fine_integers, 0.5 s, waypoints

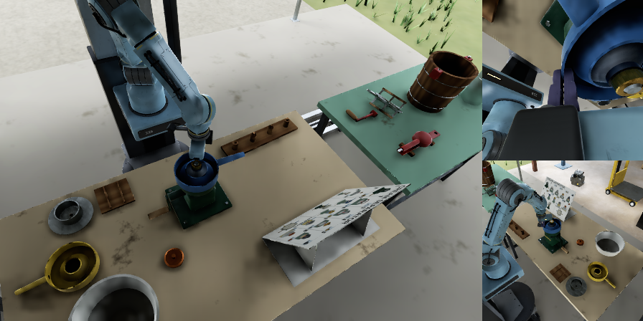R 479 49 206, 0 -1 -100, 85 -52 1, 2. Base. Camera 1032 -191 973, -48 36 -80, 50 86 9
47942,4856,20629,27355,15321,9,236,0,0,0

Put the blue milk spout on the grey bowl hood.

47949,4858,20625,27356,15321,16,1736,1,5,1
